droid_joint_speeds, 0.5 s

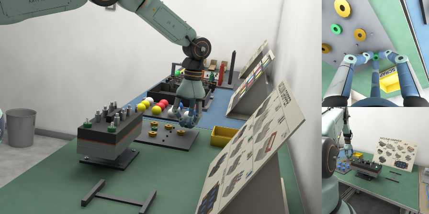R joints -21 58 56 -3 58 9, 597 244 42, 0 0 -100, 97 24 0, 14, tips 0 -14 147, 14 8 146, -13 8 146. Torso joints 275. Base. Camera 529 -1017 401, -2 97 -24, 99 4 10

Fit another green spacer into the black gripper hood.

[0.11, -0.57, 0.75, 0.01, -0.17, -1.08, 1.00, 0.000, 0.000, 0.000, 0.000, 0.000, 0.000, 0.000, 0.000, 0.000, 0.000, 0.000, 0.000, 0.000]
